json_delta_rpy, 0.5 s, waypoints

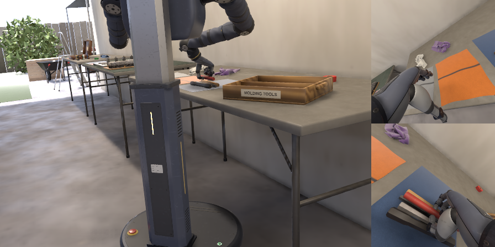R 510 3 831, 3 3 -100, 70 -72 0, 5, tips 18 33 106, 18 60 107, 7 45 63, -10 43 56, -22 41 51. L 671 350 1022, 0 0 -100, -86 50 0, 96, tips 15 12 123, 21 -106 124, 4 -106 125, -13 -107 122, -28 -104 102. Base. Camera -1280 -552 1086, 90 35 -25, 34 -94 -8

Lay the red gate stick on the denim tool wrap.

{"right": {"position": {"x": 0.3, "y": 0.0, "z": -10.8}, "grip": 0.00, "thumb": {"thumb_x": 0.0, "thumb_y": 3.8, "thumb_z": -2.2}, "index": {"index_x": 1.0, "index_y": -5.3, "index_z": -2.6}, "middle": {"middle_x": 0.0, "middle_y": 0.0, "middle_z": -0.1}, "ring": {"ring_x": -0.2, "ring_y": 0.3, "ring_z": -0.2}, "little": {"little_x": 0.4, "little_y": 0.0, "little_z": 0.0}}}
